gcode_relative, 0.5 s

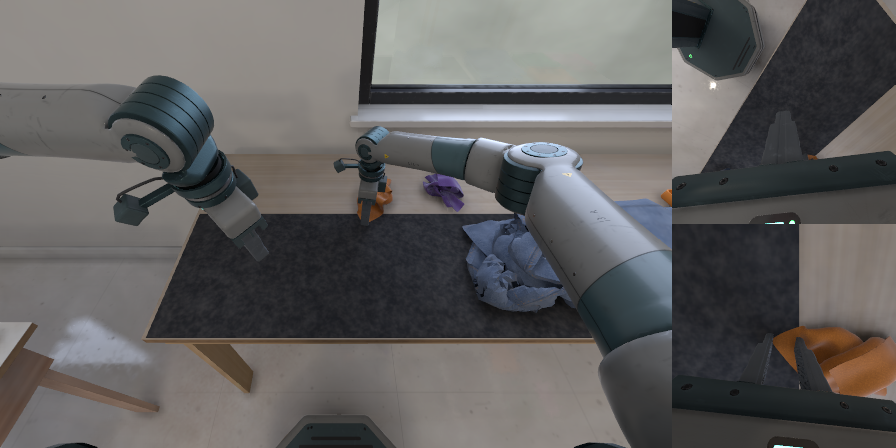R 722 -92 17, 2 0 -100, 98 -18 2, 35. L 418 135 259, 12 -12 -98, 72 69 0, 0. Base. Head 0 49. Camera 135 1 657, 66 0 -76, 0 -100 0

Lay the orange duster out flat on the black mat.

T1 G91 G1 X-0.1 Y-0.7 Z-2.3
